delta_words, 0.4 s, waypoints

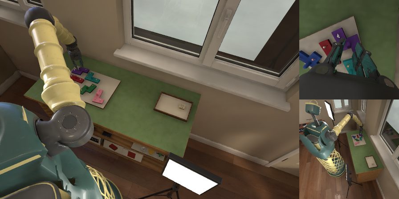R -498 1114 1080, 0 100 0, 85 0 52, 31. Base. Camera 1200, 5 82 57, 100 -6 0

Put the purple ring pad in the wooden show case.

R down 35 near 2 B500500500
